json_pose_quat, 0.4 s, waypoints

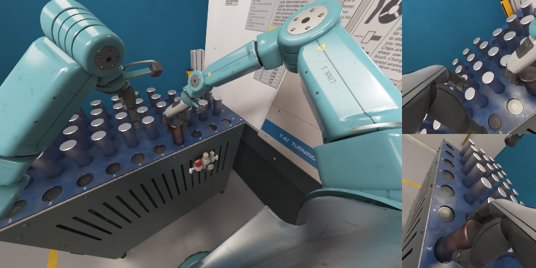R 550 -177 1020, -1 0 -100, 54 84 0, 42, tips 15 18 124, 24 75 125, 6 75 126. L 506 -39 1170, 0 0 -100, -100 0 0, 96, tips 15 12 123, 21 -106 124, 4 -106 125. Camera 128 -43 1403, 62 -37 -69, -52 -86 0
{"right": {"position": [0.550, -0.177, 1.020], "rotation": [0.004, -0.279, -0.960, 0.000], "gripper": 0.042, "thumb": [0.015, 0.018, 0.124], "index": [0.024, 0.075, 0.125], "middle": [0.006, 0.075, 0.126]}, "left": {"position": [0.506, -0.039, 1.170], "rotation": [0.000, 0.707, -0.707, -0.001], "gripper": 0.096, "thumb": [0.015, 0.012, 0.123], "index": [0.021, -0.106, 0.124], "middle": [0.004, -0.106, 0.125]}}

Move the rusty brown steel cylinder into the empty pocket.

{"right": {"position": [0.550, -0.176, 1.035], "rotation": [0.002, -0.280, -0.960, -0.001], "gripper": 0.027, "thumb": [0.018, 0.052, 0.114], "index": [0.022, 0.058, 0.121], "middle": [0.005, 0.057, 0.120]}, "left": {"position": [0.505, -0.039, 1.171], "rotation": [0.000, 0.707, -0.707, 0.000]}}
